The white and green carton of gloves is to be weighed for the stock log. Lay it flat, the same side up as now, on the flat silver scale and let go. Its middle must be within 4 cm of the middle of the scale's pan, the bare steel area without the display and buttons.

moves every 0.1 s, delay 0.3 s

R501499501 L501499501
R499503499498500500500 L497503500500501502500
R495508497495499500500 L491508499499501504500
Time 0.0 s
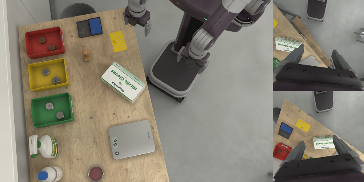C575 R497746386500600500584500446094e524642431 L555746341500600499584500446094e592642378

R490514494492499499500 L485514498498502507500
R486520491490499499500 L478520498497503511500
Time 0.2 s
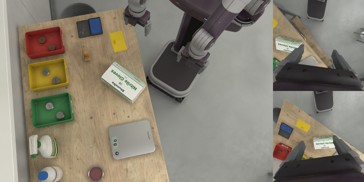C575 R497746386500600499584500446094e524642431 L554746341500600499584500445094e591642378

R482525489487498499500 L472524497496504514500
R479527487484498499500 L469526496496505515500
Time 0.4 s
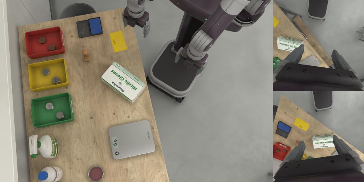C575 R495748385500600495584497447094e523643430 L552749341496600499583503444094e590643377

R477527487483498500500 L468527495496505516500
R476527488484498500500 L469526494495505517500
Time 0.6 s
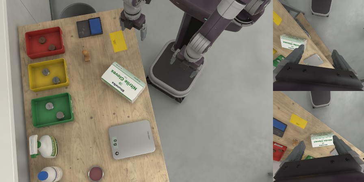C575 R492754382502599487585492448094e520644429 L546754340487599497581509442094e588645375

R477527488484498500500 L470526493494505517500
R478527488483498500500 L470526494495505516500
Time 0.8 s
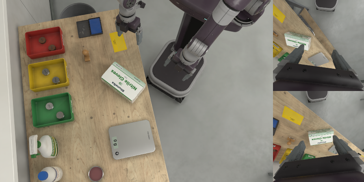C575 R487760379503597475586484451094e515648427 L539760339476597495577516438094e585648372

R478527487482499500500 L468527496495505516500
R478528486482499500500 L467528496495505517500
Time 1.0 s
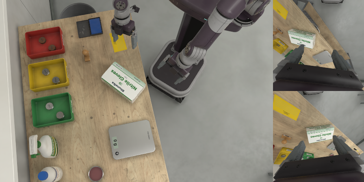C575 R481767377505593464586478454094e510654426 L532767337464593493573523435094e581654369

R480529485483498500500 L466529497495505517500
R482531484484498500500 L465530498495505517500
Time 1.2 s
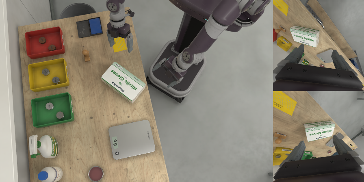C575 R477773374506588453587472459094e505663426 L525773336454588491567528431094e581663369

R484529485485499500500 L468528499496504516500
R488526487487499500500 L472524500497504514500
